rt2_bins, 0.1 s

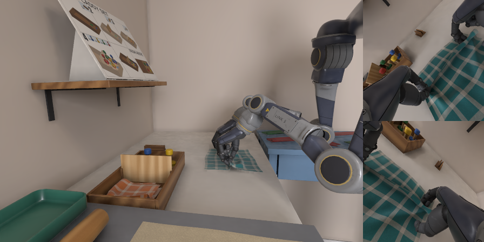R 452 -296 815, 0 0 -100, 99 14 0, 45, tips 16 19 124, 23 80 125, 6 78 124, -10 40 64, -21 39 58. L 440 -99 829, 0 0 -100, -98 21 0, 0, tips 16 -42 124, 23 -47 125, 8 -49 126, -10 -43 56, -22 -42 51. Base. Camera 444 668 1114, 21 -96 -17, -98 -21 -3

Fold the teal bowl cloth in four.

0 128 128 128 128 128 128 186 128 126 129 128 128 128 128 128 128 128 128 127 128 128 128 128 128 128 128 128 128 255 128 128 128 128 128 128 128 128 128 128 128 128 128 128 128 128 128 128
